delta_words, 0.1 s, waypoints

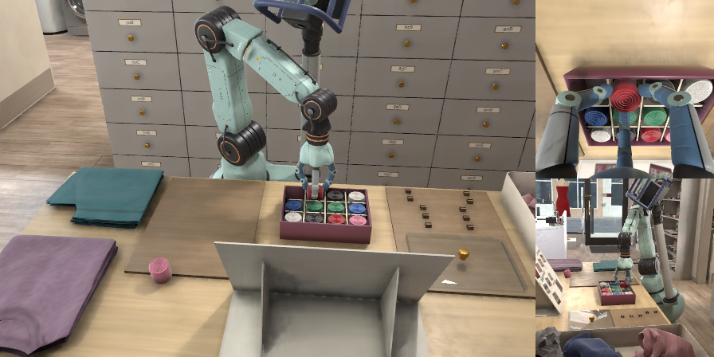R 127 749 1169, 0 100 0, 81 0 -58, 42, tips 0 -28 146, 25 15 146, -25 14 147. Base. Camera 822, 0 52 85, 100 1 0

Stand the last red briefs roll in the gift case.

R down 2 tipaway 0 close 15t500508497i489495496m512494496 B500499500
